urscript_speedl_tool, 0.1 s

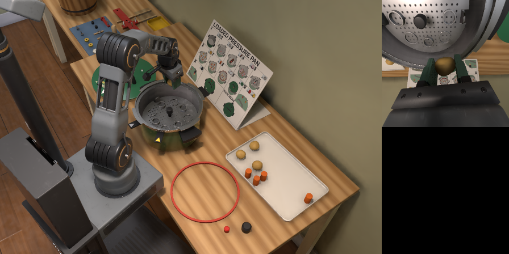R -77 1040 1096, 9 99 8, -68 1 73, 38. Base. Camera 1254, 0 77 64, 100 0 0

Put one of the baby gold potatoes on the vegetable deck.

speedl(in_tool([0.002, 0.000, 0.016, 0.00, 0.00, 0.00]), a=5)
rq_move(166)
set_base([0.000, 0.000, 0.00])
